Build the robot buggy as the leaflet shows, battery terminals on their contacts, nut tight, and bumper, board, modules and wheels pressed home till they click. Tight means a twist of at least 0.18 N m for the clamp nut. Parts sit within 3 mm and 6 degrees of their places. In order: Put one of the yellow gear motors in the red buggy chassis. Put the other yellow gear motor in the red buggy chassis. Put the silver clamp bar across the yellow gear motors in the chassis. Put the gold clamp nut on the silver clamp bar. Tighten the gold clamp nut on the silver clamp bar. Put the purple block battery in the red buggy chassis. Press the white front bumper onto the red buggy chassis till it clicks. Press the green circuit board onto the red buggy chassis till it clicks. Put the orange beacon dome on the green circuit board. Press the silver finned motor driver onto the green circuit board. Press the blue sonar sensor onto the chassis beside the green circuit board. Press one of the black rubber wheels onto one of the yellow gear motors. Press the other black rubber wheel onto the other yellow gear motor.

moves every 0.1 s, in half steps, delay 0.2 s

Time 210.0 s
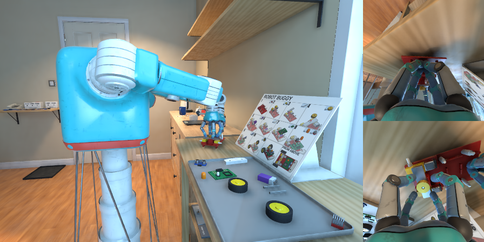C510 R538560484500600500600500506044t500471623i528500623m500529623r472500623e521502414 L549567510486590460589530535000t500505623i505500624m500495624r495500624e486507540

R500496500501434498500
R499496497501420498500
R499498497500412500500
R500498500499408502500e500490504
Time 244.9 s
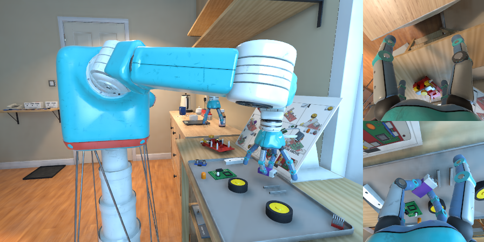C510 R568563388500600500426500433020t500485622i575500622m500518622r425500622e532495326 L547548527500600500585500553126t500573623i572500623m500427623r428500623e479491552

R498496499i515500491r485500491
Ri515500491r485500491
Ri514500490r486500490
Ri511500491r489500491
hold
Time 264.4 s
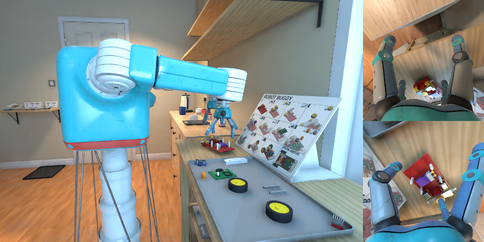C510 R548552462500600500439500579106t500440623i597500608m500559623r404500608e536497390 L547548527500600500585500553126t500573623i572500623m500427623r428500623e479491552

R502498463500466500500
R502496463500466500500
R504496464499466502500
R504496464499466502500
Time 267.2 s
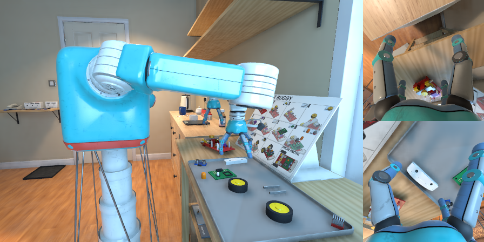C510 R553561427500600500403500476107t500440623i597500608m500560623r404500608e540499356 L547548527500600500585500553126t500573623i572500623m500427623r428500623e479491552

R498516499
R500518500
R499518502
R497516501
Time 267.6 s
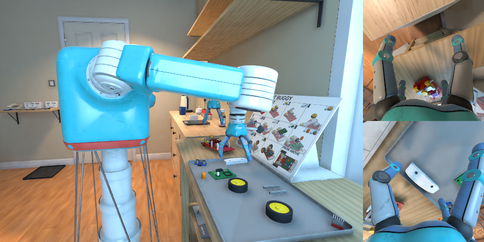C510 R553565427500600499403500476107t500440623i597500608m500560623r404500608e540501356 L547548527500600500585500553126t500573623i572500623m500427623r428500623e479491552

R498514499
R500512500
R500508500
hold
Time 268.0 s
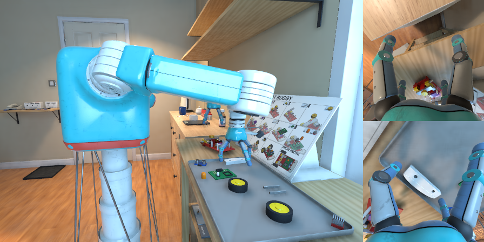C510 R553569427500600499403500476107t500440623i597500608m500560623r404500608e540504357 L547548527500600500585500553126t500573623i572500623m500427623r428500623e479491552

R498500499
hold
hold
hold
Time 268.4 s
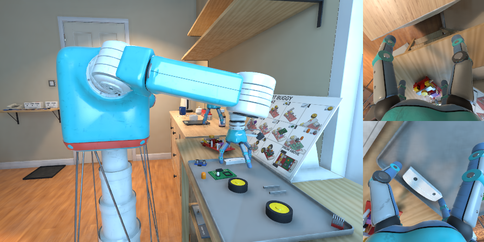C510 R553570427500600499403500476107t500440623i597500608m500560623r404500608e540504357 L547548527500600500585500553126t500573623i572500623m500427623r428500623e479491552

Rt500507500m500496500
hold
Rm500496500
Rt500502500m500495500
Rm500495500
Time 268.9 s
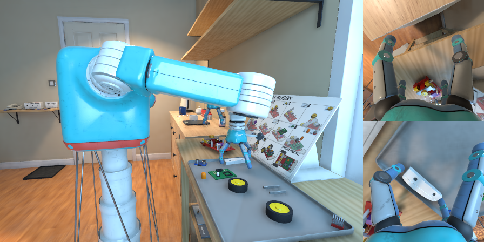C510 R553570427500600499403500476097t500446623i597500608m500556623r404500608e540504357 L547548527500600500585500553126t500573623i572500623m500427623r428500623e479491552

Rm500495500
Rt500502500m500495500
Rt500503500m500495500
Rt500504500m500495500
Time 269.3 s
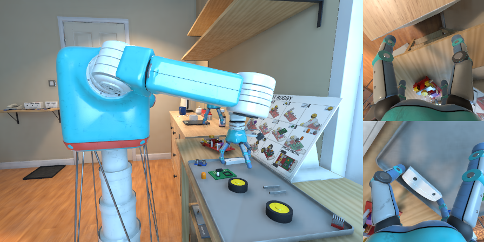C510 R553570427500600499403500476091t500447623i597500608m500551623r404500608e540504357 L547548527500600500585500553126t500573623i572500623m500427623r428500623e479491552

Rt500504500i499500501m500492500r500500501
Rt500517499i496500504m500475497r502500502
Rt500528495i495500504m500460489r504500504
Rt500532494i495500504m500456486r505500504
Rt500534492i495500504m500455484r505500504
Ri495500504r505500504
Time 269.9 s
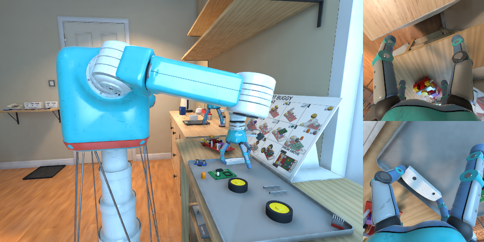C510 R553570427500600499403500476086t500449623i593500611m500548623r405500610e540504357 L547548527500600500585500553126t500573623i572500623m500427623r428500623e479491552

Ri495500504r505500504
Ri494500504r506500504
Ri494500504r506500504
Ri495500503r506500504
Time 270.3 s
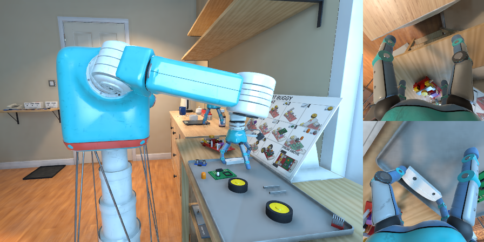C510 R553570427500600499403500476085t500450623i588500615m500548623r411500614e540504357 L547548527500600500585500553126t500573623i572500623m500427623r428500623e479491552

Ri495500503r506500503
Rr506500503
R498494499
R500492500i497500501r505500502
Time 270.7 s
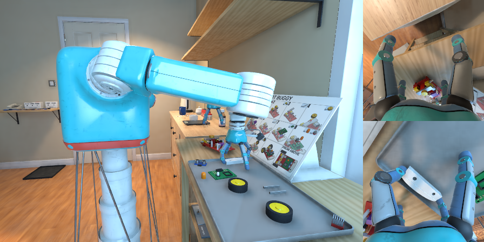C510 R553570427500600499403500476085t500450623i582500619m500548623r418500619e540504357 L547548527500600500585500553126t500573623i572500623m500427623r428500623e479491552

R500488500
R498484499
R498480499i497500501r502500501
R498476499
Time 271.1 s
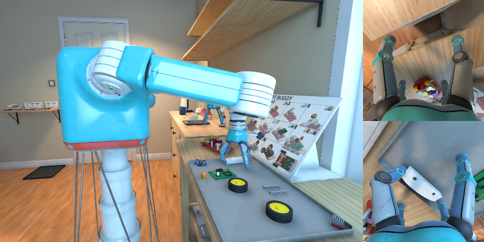C510 R554569427500600500403500476085t500450623i578500621m500548623r423500621e540503357 L547548527500600500585500553126t500573623i572500623m500427623r428500623e479491552

R498478499
R498480499
R497484501
R497488501
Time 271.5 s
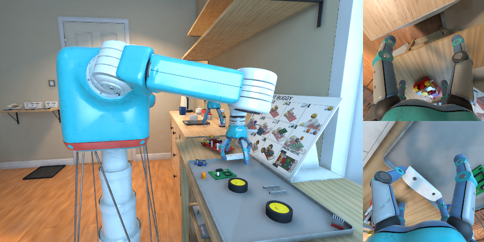C510 R554565427500600499403500476085t500450623i576500621m500548623r425500622e540501356 L547548527500600500585500553126t500573623i572500623m500427623r428500623e479491552

hold
hold
R498496499
hold
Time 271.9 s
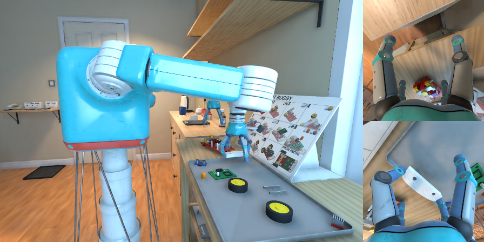C510 R553563427500600499403500476085t500450623i576500621m500548623r425500622e540500356 L547548527500600500585500553126t500573623i572500623m500427623r428500623e479491552

hold
Ri513500493r487500493
Ri515500491r485500491
Ri514500491r486500491
Ri508500494r491500493
hold
Rr497500498
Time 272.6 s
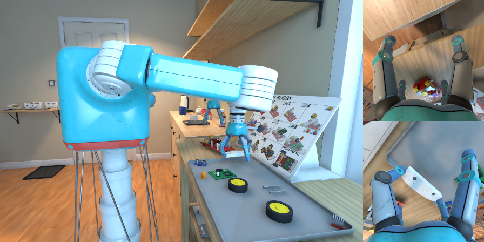C510 R553563427500600499403500476085t500450623i590500614m500548623r411500614e540500356 L547548527500600500585500553126t500573623i572500623m500427623r428500623e479491552

hold
hold
hold
R499494502500506500500
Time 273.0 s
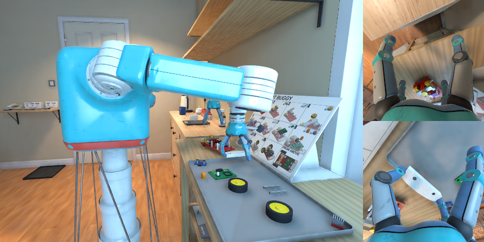C510 R553563427500600499403500476085t500450623i592500611m500548623r407500611e540500356 L547548527500600500585500553126t500573623i572500623m500427623r428500623e479491552

R498492504500512500500
R499488506500520500500
R498484508500528500500
R497482510500532500500
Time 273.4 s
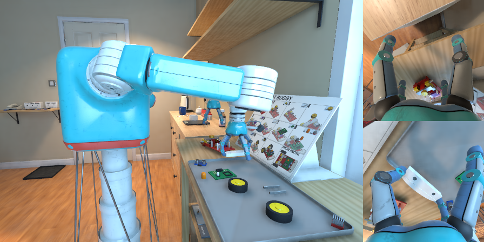C510 R553562427500600499402500482085t500450623i592500611m500548623r407500611e540500357 L547548527500600500585500553126t500573623i572500623m500427623r428500623e479491552

R497482510500534500500
R497482510500536500500
R497482512500538500500
R497482512500538500500
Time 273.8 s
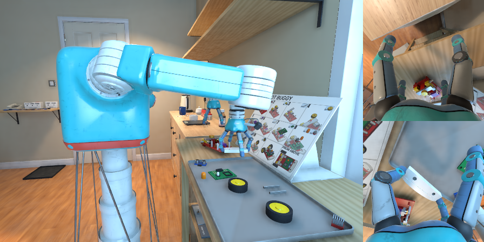C510 R553559430499600499400499508085t500450623i592500611m500548623r407500611e541499359 L547548527500600500585500553126t500573623i572500623m500427623r428500623e479491552

R497482512500536500500
R497486512500536500500
R497490512501536498500e501492512
R497494512501536498500
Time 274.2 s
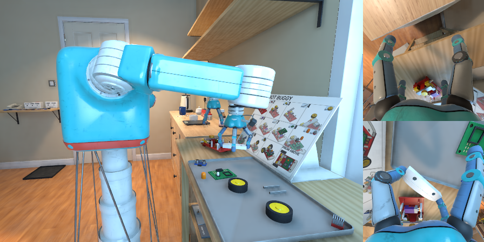C510 R553556432499600500407499536085t500450623i592500611m500548623r407500611e541499361 L547548527500600500585500553126t500573623i572500623m500427623r428500623e479491552

R497496514500536500500
R497496514500536500500
R497496514500536500500
R496496513500536500500
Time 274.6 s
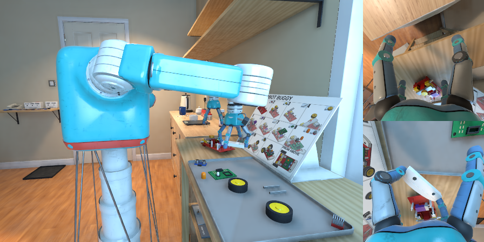C510 R553555435499600500420500560085t500450623i592500611m500548623r407500611e541499364 L547548527500600500585500553126t500573623i572500623m500427623r428500623e479491552

R496496513500536500500
R497496514500538500500
R497496514500538500500
R497496514500536500500
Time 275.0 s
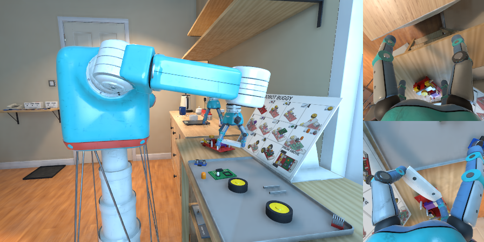C510 R552555438499600500440500580085t500450623i592500611m500548623r407500611e541499368 L547548527500600500585500553126t500573623i572500623m500427623r428500623e479491552

R499498515500536500500
R498498517500536500500
R497496516500536500500
R497496514501536498500
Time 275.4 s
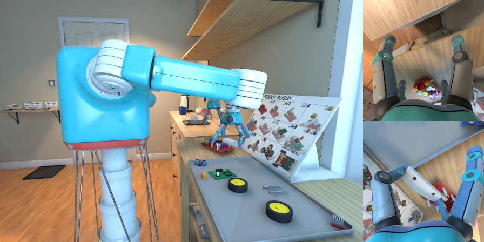C510 R552555442499600500465500594085t500450623i592500611m500548623r407500611e540500371 L547548527500600500585500553126t500573623i572500623m500427623r428500623e479491552

R496496513501536498500
R497496514500536500500
R497496514500536500500
R497496514500536500500
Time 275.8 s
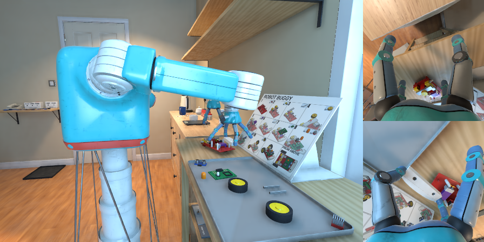C510 R552555445500600500493500600085t500450623i592500611m500548623r407500611e539501375 L547548527500600500585500553126t500573623i572500623m500427623r428500623e479491552

R498498513500536500500
R497498514500536500500e497496516
R497498514500536500500
R498498513500536500500
